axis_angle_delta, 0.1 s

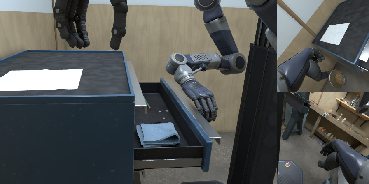R 147 91 38, -24 23 -94, -24 93 29, 25, tips 15 27 125, 21 67 125, 4 66 126, -12 67 122, -25 72 109. L 499 420 334, 0 0 -100, -88 48 0, 45, tips 15 -17 124, 21 -76 126, 4 -76 125, -12 -77 122, -28 -79 109. Camera 471 818 373, -10 -95 -31, -100 9 2

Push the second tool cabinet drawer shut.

right position: 3.4 -0.1 -0.1; rotation: -0.06 -0.49 -0.87 8.7; gripper: 2.0; thumb: 0.0 0.3 -0.1; index: 0.0 -0.3 0.0; middle: 0.0 -0.2 -0.1; ring: 0.0 -0.2 0.0; little: -0.3 -0.4 0.0
left position: 0.1 0.0 -0.1; rotation: 0.00 0.99 -0.12 0.1; gripper: 4.5; thumb: 0.0 0.0 0.0; index: 0.0 0.1 0.0; middle: 0.0 0.1 0.0
